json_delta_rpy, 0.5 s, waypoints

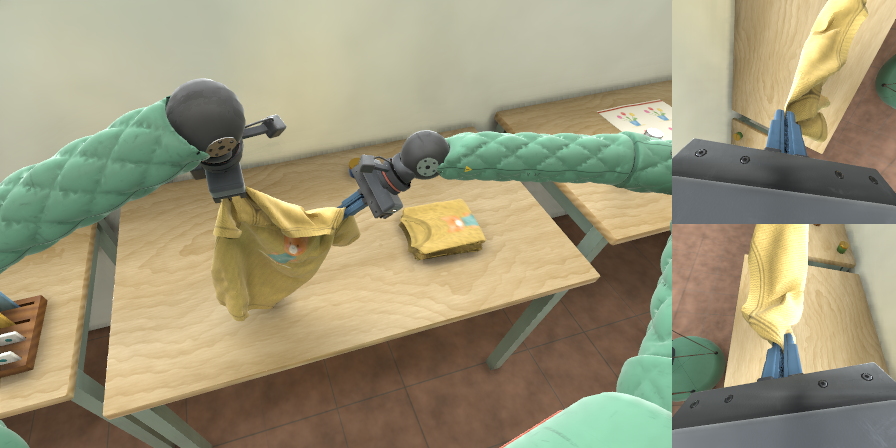R 651 -45 1121, 13 72 -68, 93 15 34, 3. L 642 152 1265, 42 0 -91, -91 0 -42, 2. Base. Camera 139 112 1725, 62 -18 -77, -28 -96 0

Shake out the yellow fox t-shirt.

{"right": {"position": {"x": -0.8, "y": -9.6, "z": 51.0}, "rotation": {"roll": -14.4, "pitch": -4.0, "yaw": -8.7}, "grip": 0.00}, "left": {"position": {"x": 0.2, "y": 9.8, "z": -8.0}, "grip": 0.04}}
